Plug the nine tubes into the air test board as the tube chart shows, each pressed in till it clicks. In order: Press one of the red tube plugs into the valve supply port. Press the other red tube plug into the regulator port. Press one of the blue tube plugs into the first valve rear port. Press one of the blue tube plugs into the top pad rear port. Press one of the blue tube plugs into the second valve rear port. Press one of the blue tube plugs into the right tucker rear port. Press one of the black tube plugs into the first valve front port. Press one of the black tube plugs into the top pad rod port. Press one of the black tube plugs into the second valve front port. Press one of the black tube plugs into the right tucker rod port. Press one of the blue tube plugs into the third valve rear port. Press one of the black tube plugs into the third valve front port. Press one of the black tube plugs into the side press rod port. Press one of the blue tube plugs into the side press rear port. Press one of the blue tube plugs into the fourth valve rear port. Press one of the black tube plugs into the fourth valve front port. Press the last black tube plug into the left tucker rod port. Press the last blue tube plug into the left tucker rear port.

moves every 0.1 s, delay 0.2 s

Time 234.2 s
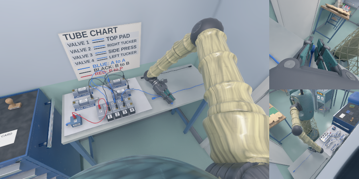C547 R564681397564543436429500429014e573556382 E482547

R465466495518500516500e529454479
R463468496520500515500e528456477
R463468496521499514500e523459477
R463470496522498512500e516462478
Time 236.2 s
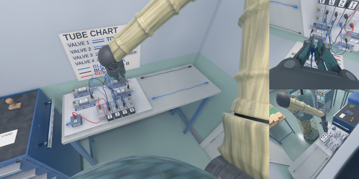C547 R477618388505586551402513488014e567492354 E482547

R438507490492528511500e447515512
R439512490490526508500e445521513
R440516490489524505500e445527513
R441520491489522503500e445531512
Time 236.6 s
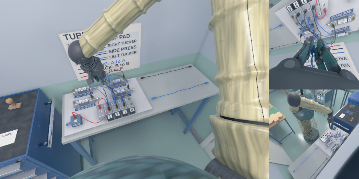C547 R451618385507591541406492533014e545496358 E482547

R441523491490520502500e444534510
R444527494494517500500e442535505
R447533498497515498500e439536499
R451538503502511495500e435537493
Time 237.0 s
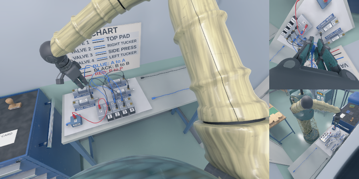C547 R425626380514597522423496564014e520509363 E482547

R455542506506507493500e433538487
R461543508508504492500e437539483
R467540508508502492500e445539482
R478535507506501495500e459533486
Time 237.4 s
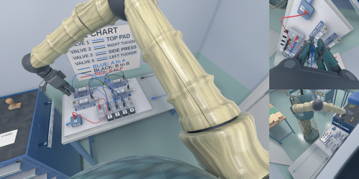C547 R401645381526594520436501577014e486530359 E482547

R488531505504500497500e475525491
R496524503e488518497
R500518502e495512500
R501512501501500500500e498508501
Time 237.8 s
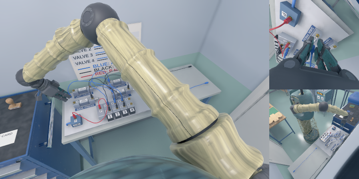C547 R392658383533591525438501579014e474541355 E482547

R501508500
hold
hold
hold
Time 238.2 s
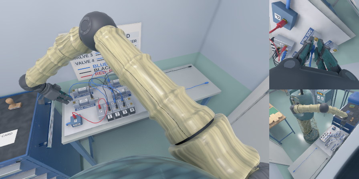C547 R392664383534590526438500579014e472545355 E482547

hold
hold
hold
R499507504
R498514506
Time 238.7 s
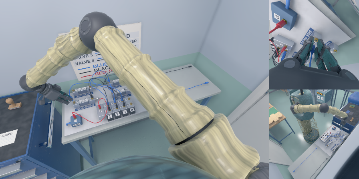C547 R392664383533590526438500579014e472545355 E482547

R497516505
R498513503
R499511501
R500510500
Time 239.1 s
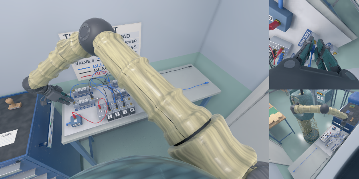C547 R391670385534590526438500579014e471549355 E482547

R500512500e502509503
R500514500
hold
R500508500
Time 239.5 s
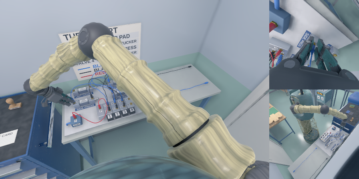C547 R391673386535590527438500579014e469553355 E482547

R500508501499499502500
hold
hold
R500505501
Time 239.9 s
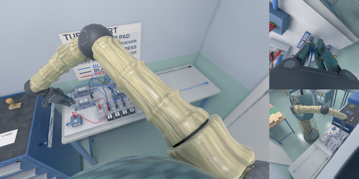C547 R391673386534590528438499579014e469553355 E482547

R500502501499500501514
hold
hold
hold
R499497498
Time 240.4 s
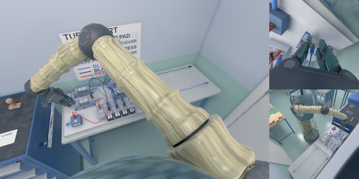C547 R391674386534590527438500579028e470553355 E482547

R494488495
R488476490
R485462486e498479492
R485451485e501474492
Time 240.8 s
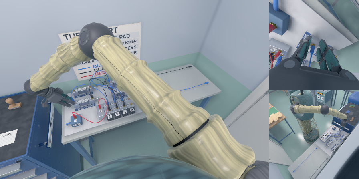C547 R390672385533590527438500579028e469552354 E482547

R490443489e504468492
R497439492499500500500e510462493
R508439493499500501500e520456497
R520443493498499502500e532454503
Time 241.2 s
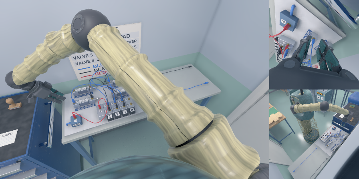C547 R384649379533590527438499578028e471536350 E482547

R537456494497498505500e549455512
R552469495496498506500e563459519
R561482496495498507500e570465521
R564489496494497508500e574472520
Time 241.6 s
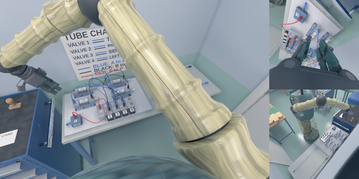C547 R393628377529592526436498577028e484520352 E482547

R564493495494497508500e576479518
R564493495494497507500e577484516
R564493496494498507500e579488513
R564494496494498508500e581493509
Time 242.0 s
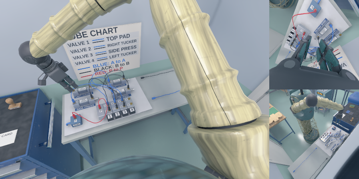C547 R419622374516596521433495574028e514507360 E482547

R563496497494498508500e582500507
R560498499494499508500e582506504
R557501503494500508500e580512502
R556505505493501508500e580519500
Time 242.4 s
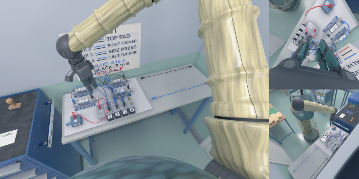C547 R446619373503599514431492572028e549503364 E482547

R554507508493502509500e579525498
R552510511493503510500e578531494
R550513513492504510500e575536491
R548515516491506510500e572540488
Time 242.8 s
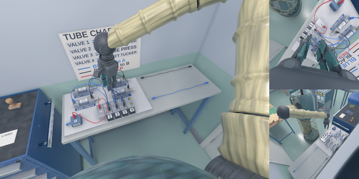C547 R470621375490599505433490574028e584511364 E482547

R548518519491507511500e567545485
R548520521490507512500e564548481
R549522522490508512500e561549477
R550523524490508512500e557549473
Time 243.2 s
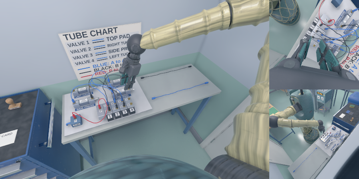C547 R494628383472596493442489581028e622533356 E482547

R550525524490508513500e549549472
R548528524489508515500e542546472
R545531523489507516500e534544475
R540535522490505517500e523541482
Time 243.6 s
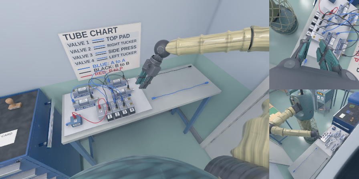C547 R516639393453586483454493589028e644554344 E482547

R534537519490504517500e515535488
R528538517491504517500e507533496
R522536514492503516500e503529499
R521538513493502517500
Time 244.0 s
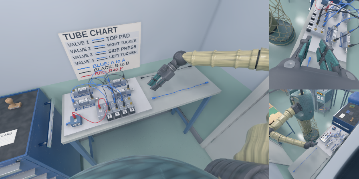C547 R533654402432568474462497593028e651569339 E482547

R517535511494502515500
R513526510495502512500
R510521506496501509500
R507515504497501507500
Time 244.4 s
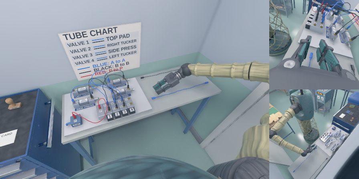C547 R541669407417548470465499594028e649580341 E482547

R504511503498500504500
R503507502499500503500
hold
hold
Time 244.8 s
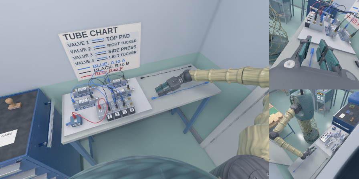C547 R545675409413539469466500594028e647584343 E482547

R499499499
hold
hold
hold
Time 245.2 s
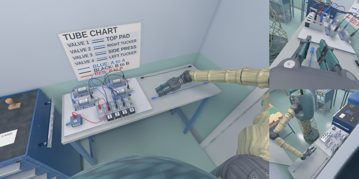C547 R545676409413538469466499594028e647585344 E482547

R492509499
R486517499
R485519499
R489516500
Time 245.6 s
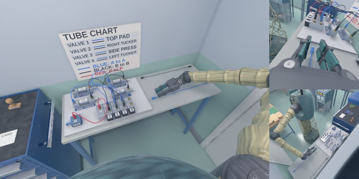C547 R543679409413538469466499594028e646585345 E482547

R494514498500501500500
R496512498
hold
R499502500
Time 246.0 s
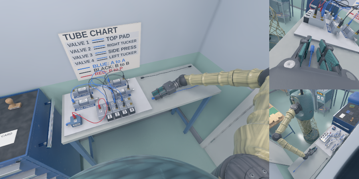C547 R539686409413537469466500594028e642588348 E482547

R499502500500500499472
Re501504498
hold
hold
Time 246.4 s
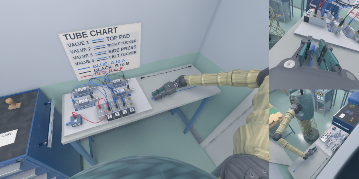C547 R539687409413538469466500594014e642590349 E482547

hold
hold
R499488499502499500500
R498474497504497499500
R496467492511492497500
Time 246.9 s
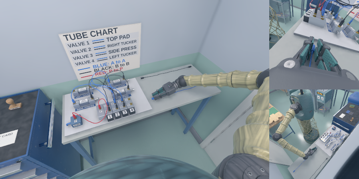C547 R539687409413538469466500594014e643590348 E482547

R493468486518485495500
R492473483522481494500
R491477484524480493500
R491478484525480493500
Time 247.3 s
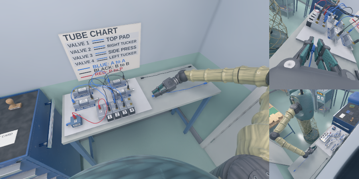C547 R537675406418546466455487588014e646583345 E482547

R492478484525480493500e506484493
R492479483525480493500
R490480484525480492500
R486482484525480491500
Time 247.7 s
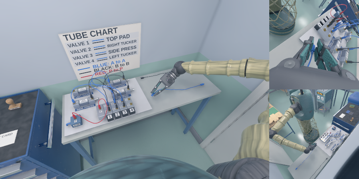C547 R534665399434567465430464562014e648574342 E482547

R483487483524482490500
R479493483523484489500e491484508
R475497483523486487500e484483515
R471502483522487486500e475480523
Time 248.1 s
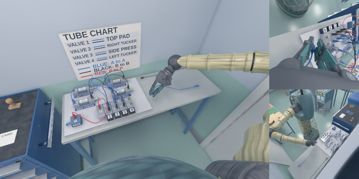C547 R529658392453585477412458524014e649566341 E482547

R468504484522488486500e467477529
R468506484522489485500e458477534
R468506485522490485500e450479537
R466507492521490487500e443484538
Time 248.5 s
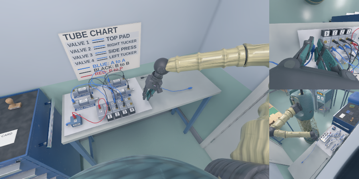C547 R517658385473596500404473493014e639558351 E482547

R466508502519490490500
R471508514513492495500
R478506522508494499500
R485504521504496500500
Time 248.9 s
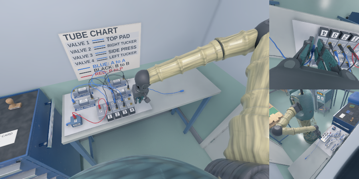C547 R502661382489595528404497473014e616551366 E482547

R490503516503497501500
R493502511
R496501507501499501500
R498500504
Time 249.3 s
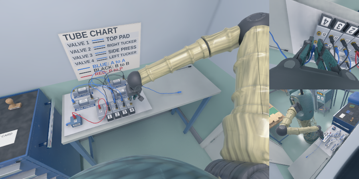C547 R495663390488593535406501466014e606550371 E482547

R499500501e501504500
hold
hold
hold
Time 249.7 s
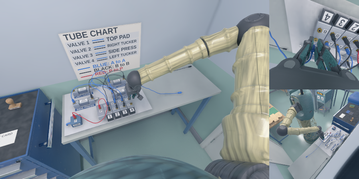C547 R493663392487593535406500465014e606551371 E482547

R498507499
R495514499
R495516499
R497513499
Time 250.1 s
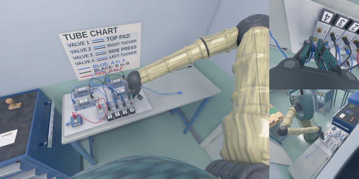C547 R493665392487593535406500465014e604553373 E482547

R499510499
R500509499
R500512499
R500513500
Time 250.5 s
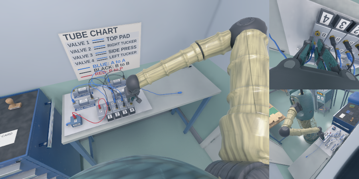C547 R492670392487592536406500465014e603555374 E482547

R500512500
hold
hold
hold
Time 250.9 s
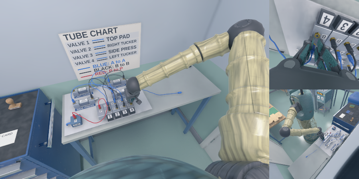C547 R492672392486592537406500465014e602557375 E482547

hold
R500504499
R500501499498500499514
hold
R500500500
hold
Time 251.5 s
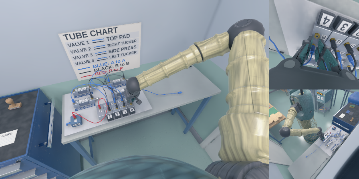C547 R492672392487592536406500465026e602556374 E482547

R500497499
R502488494e508496496
R505476488e513490492
R510467482498501501500e520484487
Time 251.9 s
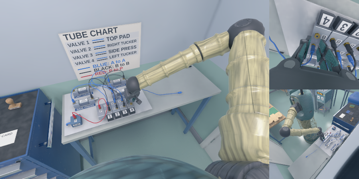C547 R492672391487593536406500465028e602556374 E482547

R515464480496503503500e530483481
R524471486491507507500e545493473
R532481494486511511500e557506465
R536489501483514513500e560514461
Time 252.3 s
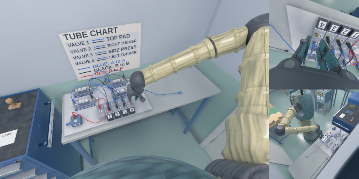C547 R498658384485593532405496468028e612550369 E482547

R537494505482515514500e557520459
R533497513480516514500e547521463
R528501522479516514500
R521506534478517513500
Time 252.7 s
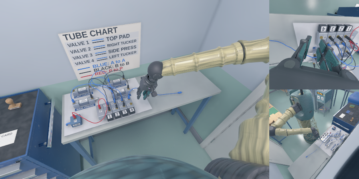C547 R513653385471595513404472493028e636555352 E482547

R515511543477517512500
R508514550477517511500e491517512
R504515554477517511500e484521519
R503516554476517511500e477522524
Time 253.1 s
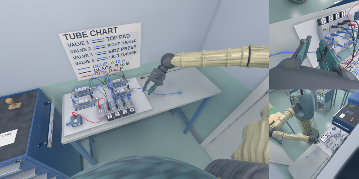C547 R522656401455589491414458528028e644562346 E482547

R503516554477517511500e475522524
R502515553478516510500
R502514551478516509500
R501514549479516509500e471531521
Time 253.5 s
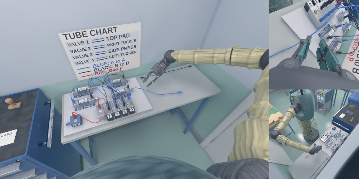C547 R523663424437574475431463563028e635571355 E482547

R501514548480515509500e469535520
R502514545481514508500e466533520
R501513542483513508500e466531517
R501511537486511507500e468528513
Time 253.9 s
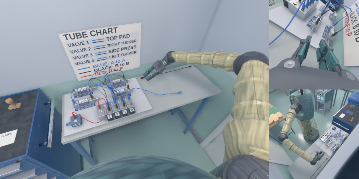C547 R525670446423556470452479585028e622584365 E482547

R500509530488509505500e470525511
R500507523490507503500
R500505517493506503500
R500503511496504502500
